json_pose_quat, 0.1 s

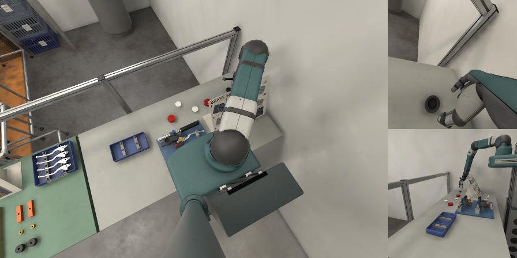R 527 -420 77, -3 3 -100, 73 -68 -4, 38, tips 15 11 124, 15 83 125, 7 44 74. Base. Head -25 68. Camera -8 148 1002, 34 -16 -93, -42 -91 0
{"arm": {"position": [0.527, -0.420, 0.077], "rotation": [0.019, -0.918, -0.397, 0.009], "gripper": 0.038, "thumb": [0.015, 0.011, 0.124], "index": [0.015, 0.083, 0.125], "middle": [0.007, 0.044, 0.074]}, "base": [0.000, 0.000, 0.000], "head": [-0.437, 1.188]}

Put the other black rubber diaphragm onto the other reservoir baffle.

{"arm": {"position": [0.526, -0.419, 0.067], "rotation": [0.016, -0.918, -0.395, 0.009], "thumb": [0.015, 0.010, 0.124]}}
